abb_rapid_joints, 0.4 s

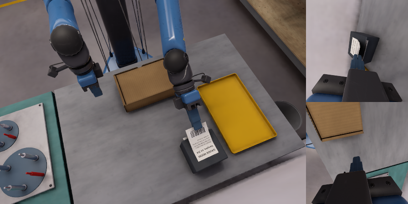R joints -4 9 98 -1 -97 -87, 527 -184 143, 17 0 -98, 98 1 17, 0. L joints -14 29 46 -34 -26 -49, 755 96 114, 82 4 -57, -57 -3 -82, 0. Torso joints 842. Base. Camera 887 -84 724, -40 11 -91, 35 94 -4
T_ROB_R: MoveAbsJ [-4.4,9.2,98.1,-0.6,-97.3,-86.6], vmax, fine, tool0;
T_ROB_R: g_MoveTo 0.0;
T_ROB_L: MoveAbsJ [-14.5,29.4,46.2,-33.6,-25.6,-49.1], vmax, fine, tool0;
T_ROB_L: g_MoveTo 0.2;
Set_torso [842.4];
Set_base [0.0,0.0,0.0];

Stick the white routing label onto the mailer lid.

T_ROB_L: MoveAbsJ [-14.2,27.9,58.4,-24.4,-34.9,-59.8], vmax, fine, tool0;
T_ROB_L: g_MoveTo 0.0;
Set_base [-0.1,0.0,0.0];
